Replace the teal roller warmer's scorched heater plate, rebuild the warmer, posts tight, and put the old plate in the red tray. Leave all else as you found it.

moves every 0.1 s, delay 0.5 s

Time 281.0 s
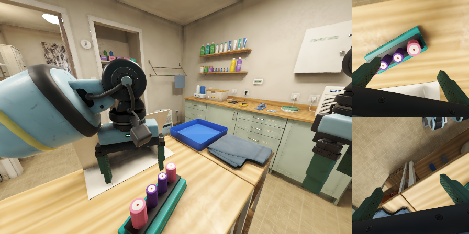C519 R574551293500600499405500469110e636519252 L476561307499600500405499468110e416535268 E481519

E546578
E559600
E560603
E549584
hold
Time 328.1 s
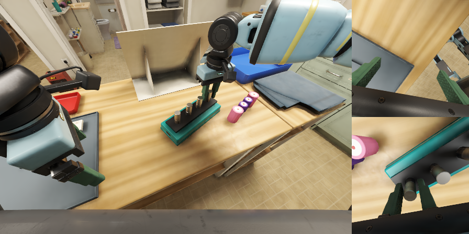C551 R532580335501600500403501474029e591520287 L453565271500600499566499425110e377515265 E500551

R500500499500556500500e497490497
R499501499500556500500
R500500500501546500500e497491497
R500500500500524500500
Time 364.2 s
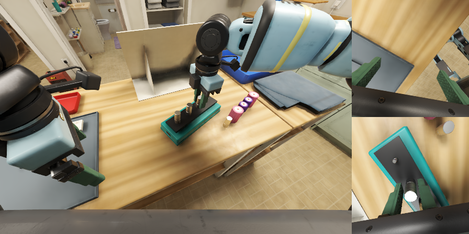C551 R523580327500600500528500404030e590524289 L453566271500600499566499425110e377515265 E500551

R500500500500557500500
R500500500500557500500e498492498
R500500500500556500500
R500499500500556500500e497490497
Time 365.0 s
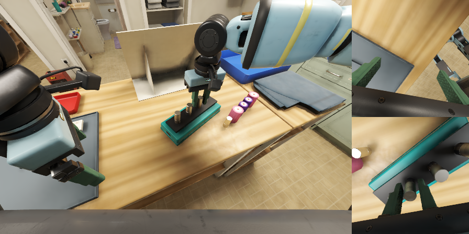C551 R522581326501600500400501492030e587517287 L453566271500600499566499425110e377515265 E500551

R500500500500553500500
R500500500500533500500
R500500500500512500500
hold
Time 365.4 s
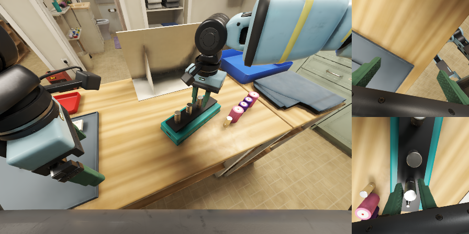C551 R522580326500600499420500560030e586513286 L453565271500600499566499425110e377515265 E500551

R499500500500500500487
hold
hold
hold
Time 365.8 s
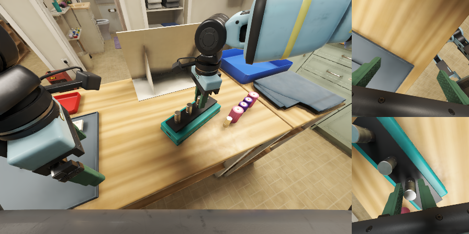C551 R522580327500600500477500597030e585509285 L453566271500600499566499425110e377515265 E500551

R500500500500496500500
R500500500500477500496e502503501
R500500500500456500500
R500500500500446500500e504510503
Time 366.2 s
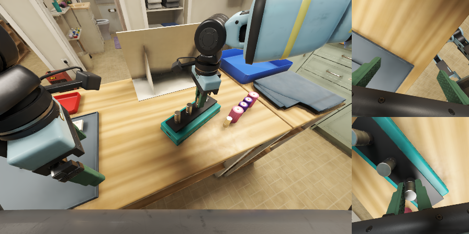C551 R521580327500600499479500598020e585509285 L453566271500600499566499425110e377515265 E500551

R500500500500444500500
R500500500500444500500e504508502
R500500500500443500500
R500500500500443500500
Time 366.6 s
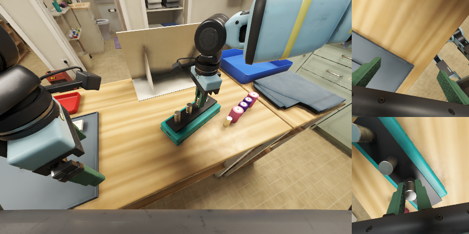C551 R521580327500600500458500591019e585511286 L453566271500600499566499425110e377515265 E500551

R500500500500444500500e503509502
R500500500500444500500
R500500500500444500500e502508502
R500500500500444500500
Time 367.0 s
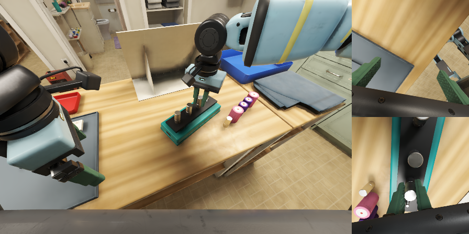C551 R522580326500600500408500540019e587514287 L453566271500600499566499425110e377515265 E500551

R501500501500443500500e501507502
R501500501500443500500
R500500501500444500500
R501500501500444499500e501505501
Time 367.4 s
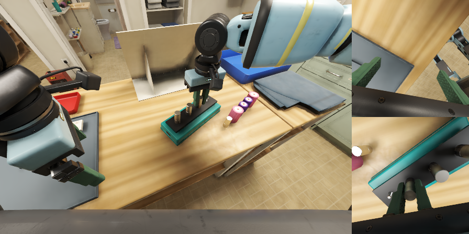C551 R522580326500600500409500458019e588518288 L453566271500600499566499425110e377515265 E500551

R501500501500444500500
R501500501500444500500
R501500501501444500500e501505501
R501500501501444500500
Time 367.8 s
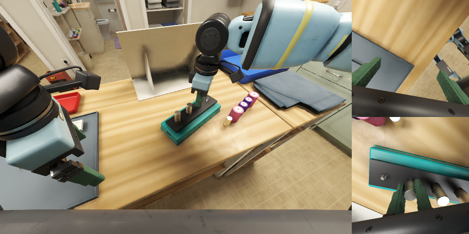C551 R522580326500600500470500405019e589522288 L453565271500600499566499425110e377515265 E500551

R501500501500444500500
R501500501500444500500e500504501
R500500501500444500500
R500500501500444500500
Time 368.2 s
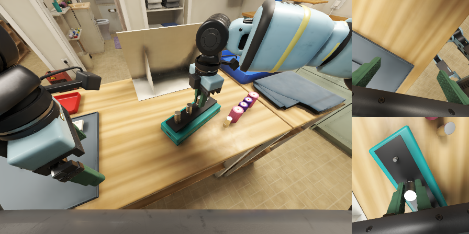C551 R523580327500600500550500413019e590525289 L453566271500600499566499425110e377515265 E500551

R500500501500447501500e502505500
R500500501500466501500
hold
hold
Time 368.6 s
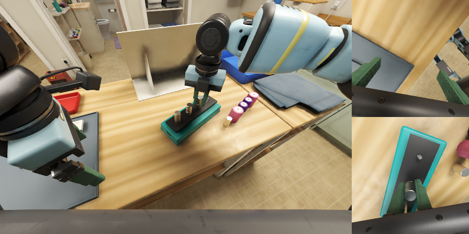C551 R522580327500600500598500479019e590528290 L453566271500600499566499425110e377515265 E500551

R500500501500500500500
hold
R500500501500501500514
R500500501500501500510
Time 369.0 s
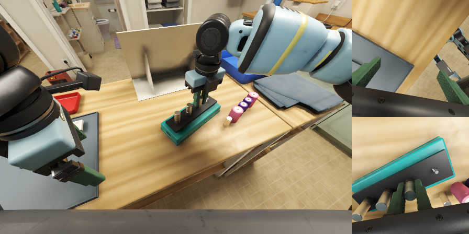C551 R522580327500600500588500547019e590529290 L453566271500600499566499425110e377515265 E500551

hold
hold
R500500500500504500500
R500500500500523500500
R500500500500544500500e500495499
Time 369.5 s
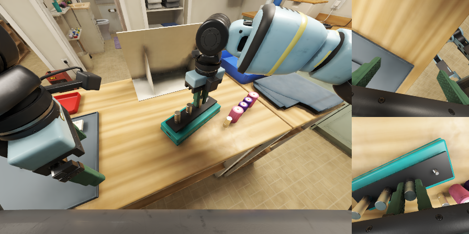C551 R522580327500600500588500548028e590530290 L453566271500600499566499425110e377515265 E500551

R500500500500554500500
R500500500500556500500e501493498
R500500500500556500500
R500500500500557500500
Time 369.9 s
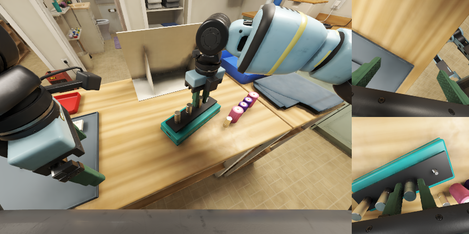C551 R522580327500600500590500543029e590529290 L453566271500600499566499425110e377515265 E500551

R500500499500557500500e498492499
R500500499500556500500
R499500500500556500500
R500500500500556500500e498493499
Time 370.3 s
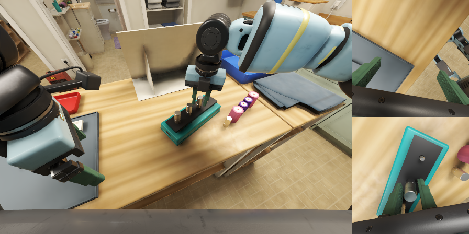C551 R522580327500600500594500466029e590527290 L453565271500600499566499425110e377515265 E500551

R500500500500556500500
R500499500500556500500e499492498
R500501500500556500500
R500500500500556500500e497490498
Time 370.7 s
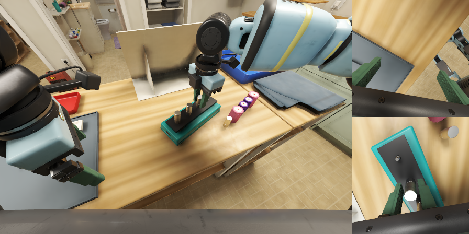C551 R522580327500600500528500404029e590524289 L453565271500600499566499425110e377515265 E500551

R500500500500557500500
R500499500500557500500
R500500500500556500500e497491498
R500500500500556500500
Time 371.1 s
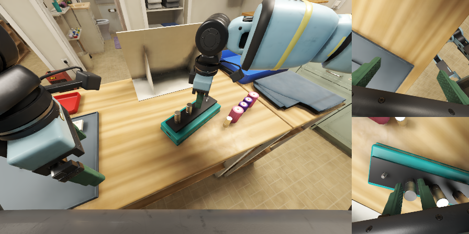C551 R522580326501600500457500410029e589522288 L453566271500600499566499425110e377515265 E500551

R500500500500556500500e497490497
R500500500500556501500
R500500500500556501500e497490497
R501500499500556500500
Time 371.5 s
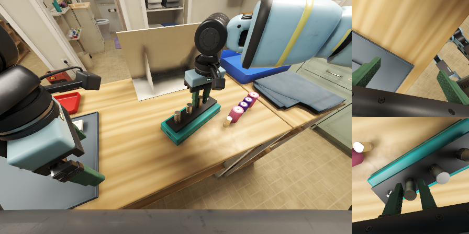C551 R522580326501600500404501472029e588518288 L453566271500600499566499425110e377515265 E500551

R500500500500556500500
R500500500500553500500e496489496
R500500500500533500500
R500499500500512500500
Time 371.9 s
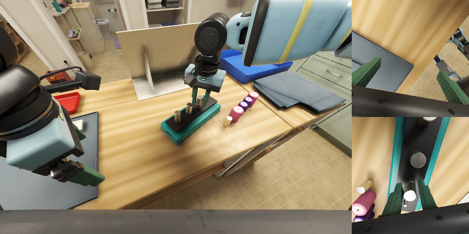C551 R521580326499600499420500560029e586513286 L453565271500600499566499425110e377515265 E500551

R500500500
R500500500500500500486
hold
hold
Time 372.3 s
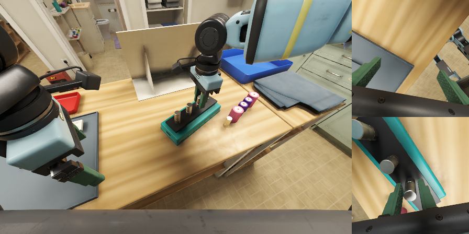C551 R521580327499600500477500597029e585509285 L453565271500600499566499425110e377515265 E500551

hold
R500500500500496500500
R500500500500477500494
R500500500500456500500e503508503
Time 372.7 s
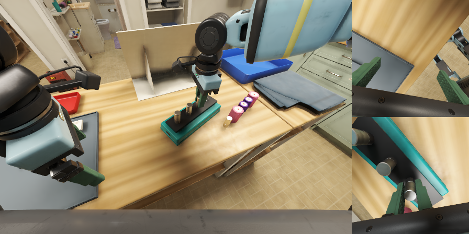C551 R521580327499600500479500598020e585509285 L453565271500600499566499425110e377515265 E500551

R500500500500446500500
R500500500500444500500
R500500500500444500500e503509503
R500500500500444500500
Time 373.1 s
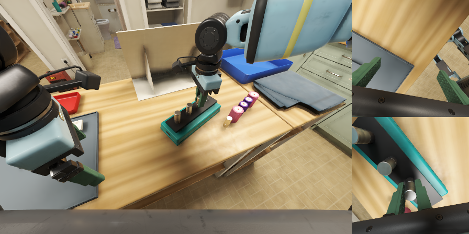C551 R521580327499600500473500596019e585509285 L453565271500600499566499425110e377515265 E500551

R500500500500443500500
R500500500500443500500e503509502
R500500500500444500500
R500500500500444500500e502508502
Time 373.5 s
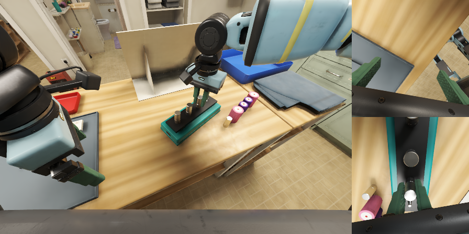C551 R522580326500600499408500540019e587515287 L453566271500600499566499425110e377515265 E500551

R501500500500444500500
R501500500500444500500e502505501
R501500500500444500500
R501500500500444500500
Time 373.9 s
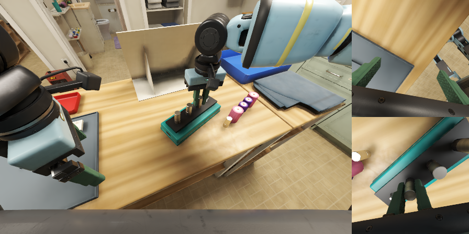C551 R522580326500600499405500468019e588518288 L453566271500600499566499425110e377515265 E500551

R501500500500444500500e503508501
R501500500500443500500
R501500501500443500500e501506501
R501500501500444500500
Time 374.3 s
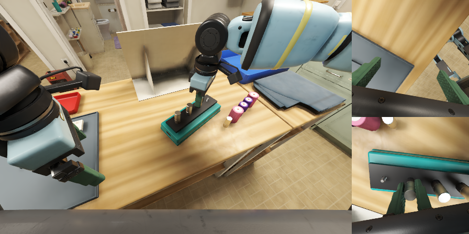C551 R522580326501600500460500408019e589521288 L453566271500600499566499425110e377515265 E500551

R501500501500444500500e500504501
R501499501500444500500
R501499501500444500500
R500500501500444500500e500505501
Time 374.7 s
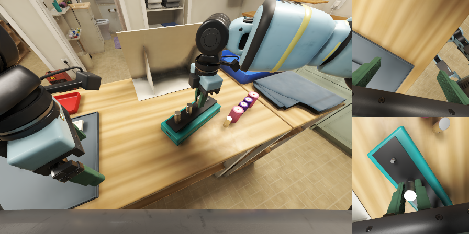C551 R522580327500600500541500409019e590525289 L453566271500600499566499425110e377515265 E500551

R500500501501444500500
R500499501501447500500
R500498501500467500500e500501500
R499497501500488500500
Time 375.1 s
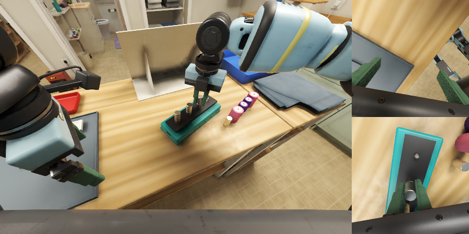C551 R522579327500600500595500469019e590527289 L453565271500600499566499425110e377515265 E500551

R499497501
hold
hold
R499496501
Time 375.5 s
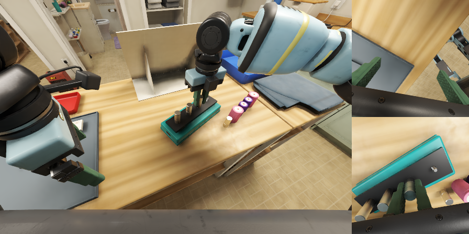C551 R522579327500600500590500544019e590530290 L453565271500600499566499425110e377515265 E500551

R500491500
R502487498501503500500
R507487495500509500500
R516491486500521500500
R525497476500533500500e530494486
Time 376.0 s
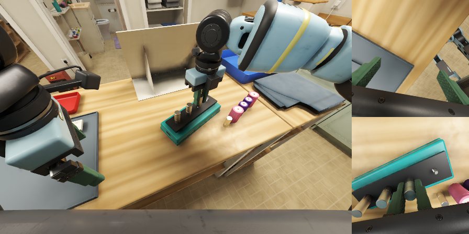C551 R522578327500600500588500548019e590529290 L453565271500600499566499425110e377515265 E500551

R529502472500538500500e535494482
R529505473499539500500e533498482
R525512478499540500500e528502484
R521520484499540500500e524505486
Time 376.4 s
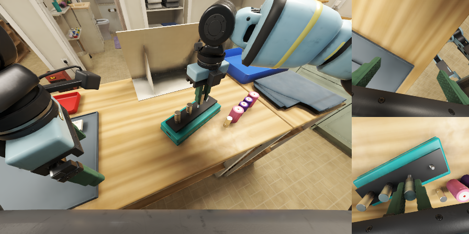C551 R523574326500600501590500543019e591527289 L453565271500600499566499425110e377515265 E500551

R515529488499539500500e516508491
R510533491500538500500
R506532494500530500500
R504527496500521500500
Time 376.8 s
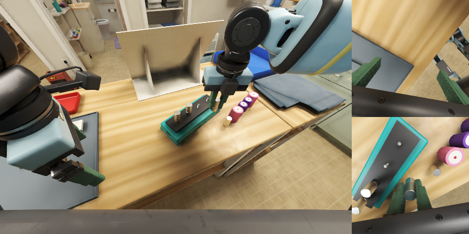C551 R536575314500600501599500484019e607526280 L453566271500600499566499425110e377515265 E500551

R502519499500511500500
R501511500
R501505501
R500502500
